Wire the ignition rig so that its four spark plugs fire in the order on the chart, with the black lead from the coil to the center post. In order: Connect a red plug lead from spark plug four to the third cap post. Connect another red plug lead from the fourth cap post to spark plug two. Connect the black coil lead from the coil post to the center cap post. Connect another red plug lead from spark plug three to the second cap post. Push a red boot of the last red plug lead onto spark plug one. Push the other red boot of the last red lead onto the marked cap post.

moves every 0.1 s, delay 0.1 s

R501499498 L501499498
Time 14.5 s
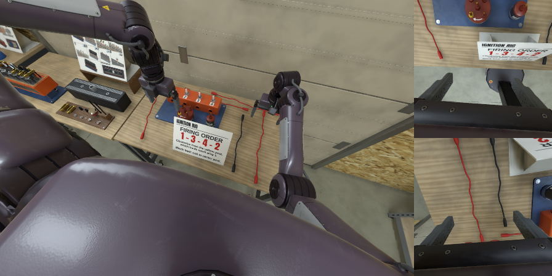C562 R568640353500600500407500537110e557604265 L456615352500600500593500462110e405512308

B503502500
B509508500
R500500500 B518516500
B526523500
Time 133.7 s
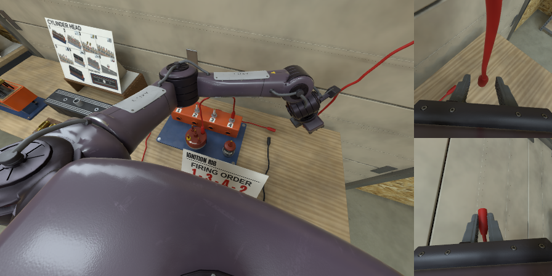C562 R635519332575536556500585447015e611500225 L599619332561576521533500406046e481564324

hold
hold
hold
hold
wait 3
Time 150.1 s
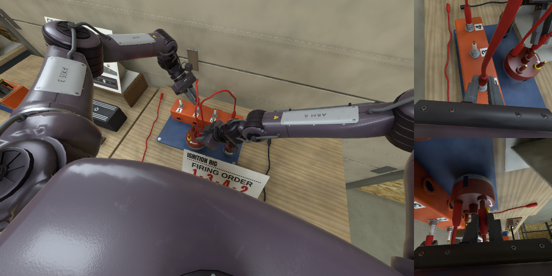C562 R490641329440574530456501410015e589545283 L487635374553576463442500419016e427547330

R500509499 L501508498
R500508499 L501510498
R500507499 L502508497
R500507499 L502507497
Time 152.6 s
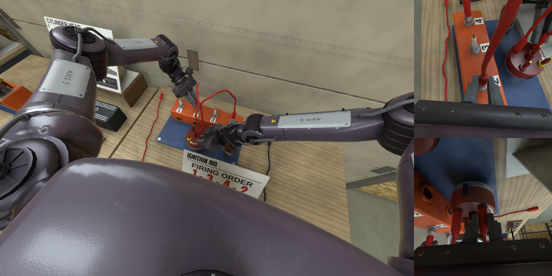C562 R490645328440574530456500410015e588548283 L487639373552577463442500418016e428549330

hold
hold
R501500498
hold
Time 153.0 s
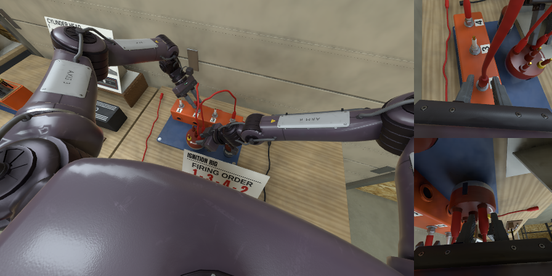C562 R490646329440574530456500410028e588549283 L488639374553577463442501419033e428549331

hold
hold
hold
L500499498
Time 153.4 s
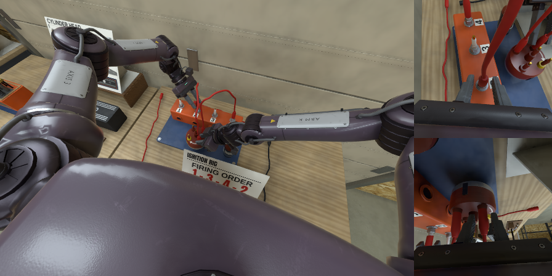C562 R490646329440574530456500410028e588549283 L488639374553576463442500419033e428549331

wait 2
R504495497 L500498499
R508490495 L499497499
R514483492 L498494500
R520477490500499499500 L496492500
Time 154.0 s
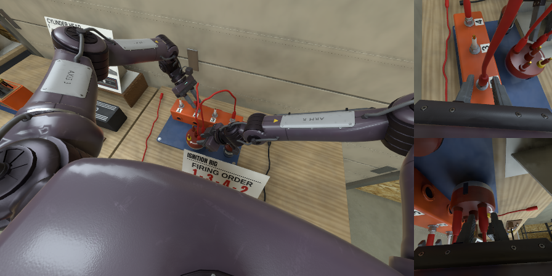C562 R492644328440574530456500410028e590547282 L487639374553576463442500419033e428549331

R524474490499498498500 L496492501
R527475491498497496504 L495492501
R530477494498496493500e510470487 L495491502
R531478496497494492500 L495491502
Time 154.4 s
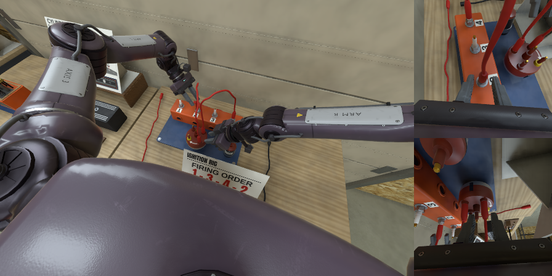C562 R502633324442577527458501409028e598538276 L485636375553577463442500419033e428547331

R532479496496493491500 L495492501
R532479497496493490500 L496491501
R533479497497494490500e498471490 L496491501
R533479498497494490500 L496491501500499500504
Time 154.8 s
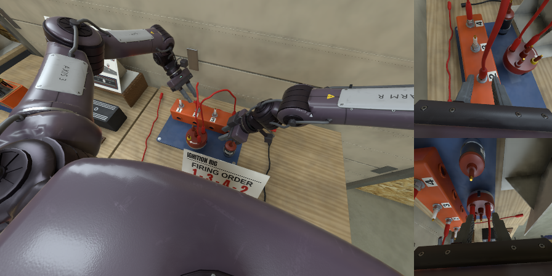C562 R516623323451585518467501406032e601524270 L483632377553577463442500419033e428545331

R533480498497493489500 L496492501
R532484498497492489504 L496492500
R530490499498491489500 L497491500
R528497500499490489500 L497491500500499500500
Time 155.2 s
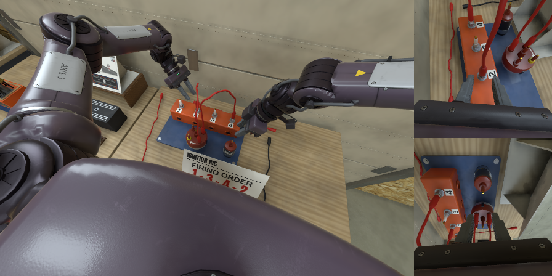C562 R530615323463592510477502403032e600513265 L481629378553576463443500418037e428543331

R526505501501489489500e493499505 L497491499
R524510502502488489500e495506508 L497490499500498500500
R523512503502487489500e494507510 L498490499
R523512504503487489500e494507511 L498490499500498500500
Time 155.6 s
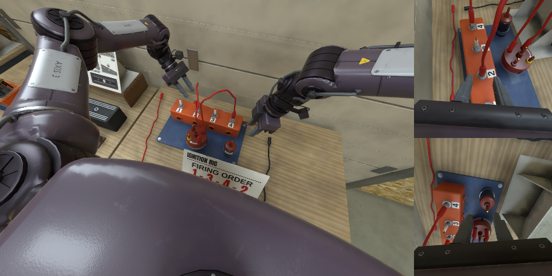C562 R541617324478597506495505400036e597511266 L479625379554576464444500417037e426541330

R523512504503487488500e494508510 L498490498
R524512504503487488505e495509510 L498490497500498500500
R523512504502487489500e496510509 L498490498
R523511504503487489503e496510509 L499489499500498500505
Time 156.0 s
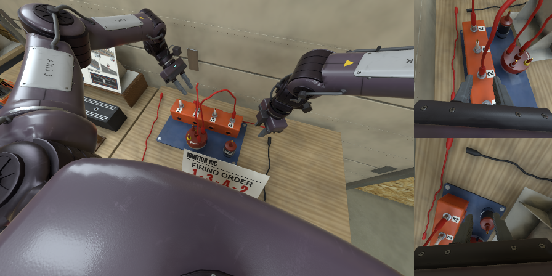C562 R552623326494600507516508402036e596514269 L478621379555576466447500415037e423540329

R523512504503487488500e498511508 L499490498
R523511504503487488500e498510508 L499490498500498500500
R523511504503487489500 L498490498500497500500
R523511504503487489500e497508506 L498489498500498500504
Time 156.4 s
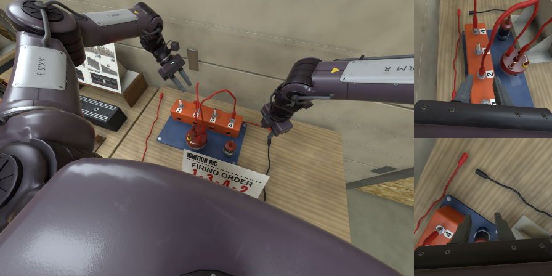C562 R562628329509599511537507407041e595518272 L477617379556576467449500414037e421538328

R522511504503487489500e500513506 L499489497500498500500
R521512505503487489500e502516505 L499490497500498500500
R518513505504487490500e505517503 L499490498500498500500
R515514504506487491500e508518501 L499489498500498500500
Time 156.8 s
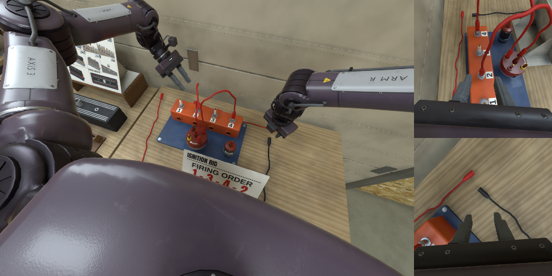C562 R572634331523596519556503417039e596522274 L476613379557576469452500412041e418536326

R512516504507486493505e511519498 L499489498500498500505
R509518503508486494500e513521496 L498490498500498500500
R507518503509486494500e514521494 L498489498500498500500
R506517503509486495500e514521493 L499489498500498500503
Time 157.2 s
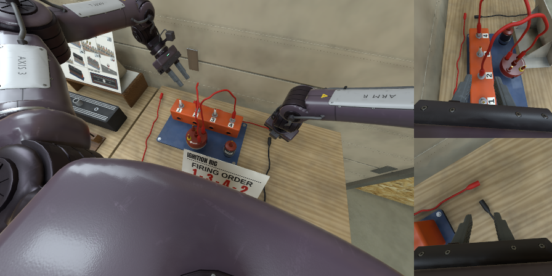C562 R577641334528590533573503431040e601530273 L475608380558576471455500411041e416535325

R505518503508486495497e515522491 L499490498500498500500
R506518502508486495500e515522490 L498490498500498501500
R506518502509486495500e514519487 L498490498500498501500
R506517502509486495500e513518488 L499491498500498500500
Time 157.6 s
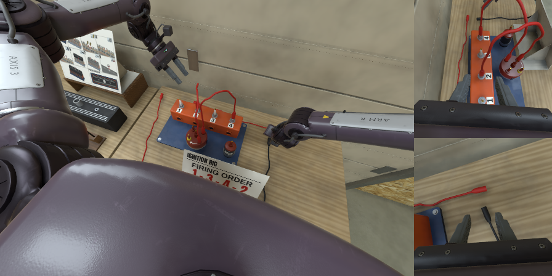C562 R579649336526583550586503449044e607539269 L474604380558576473458500409046e414533324

R506515503509486495500e511516490 L499490498500498499500
R505515502508487495500e507514493 L498491498500498500500
R503511501506490496500e505511496 L499492498
R503506501504494498500 L500494498500499500500
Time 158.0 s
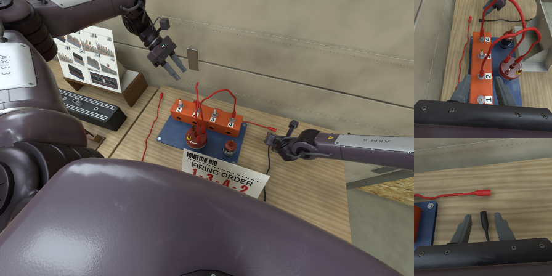C562 R582656337521574564595501468041e612546264 L473600380559576475461500408044e412532322

R502503500502497500500 L500498498500499500505
hold
hold
hold
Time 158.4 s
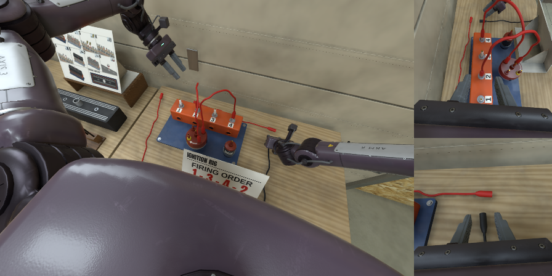C562 R582659338518571568597500474041e612547263 L473599380560576475462500408044e411532322

L501499498500500500497
hold
hold
R500502499e502506498 L500499498500500500507
R500505500500500500503e503512496
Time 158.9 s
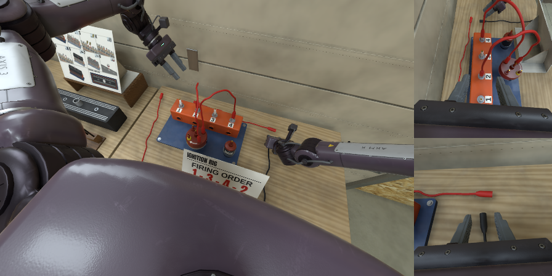C562 R582659338518571568597500474041e612547263 L473599380560576475462500408046e411532322

R501509501e502515497
R500512502501499500496e501518497
R500514502e500520496
R501515502500500500491e499521496
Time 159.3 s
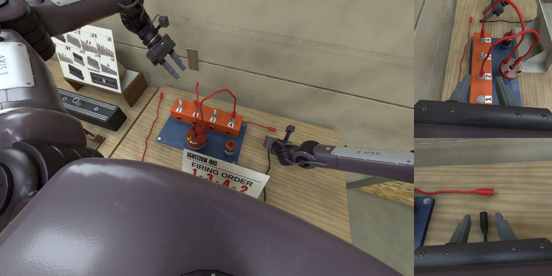C562 R582663339518570569597500475044e613553261 L473599380560576475462500408046e412532322

R501515501e499521497
R501514501e499520496
R501509501
R501505500e498509498
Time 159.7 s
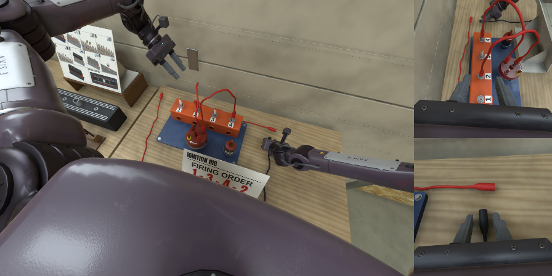C562 R583670341518571568597500474035e613562259 L473599380560576475462500408046e411532322

hold
hold
hold
R500499500500500500464
hold
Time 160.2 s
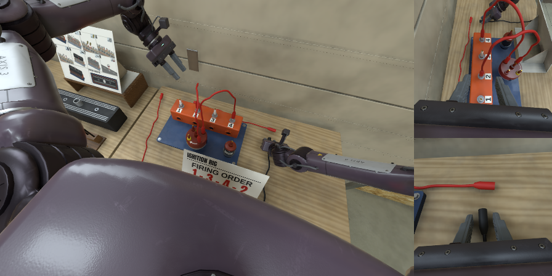C562 R583671341518571568597500475035e613565258 L473600380560576475462500408046e411532322

hold
hold
hold
hold
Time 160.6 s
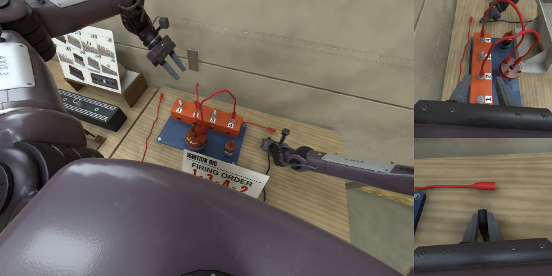C562 R582671341518571568597500474016e613565259 L473600380560576475462500408046e411532322

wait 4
R500500498
hold
hold
R500495497e503501496 L501497497
R500489496 L502495497
R501480496e509497487 L502492497500499500500
R501474495 L502490496500498500500
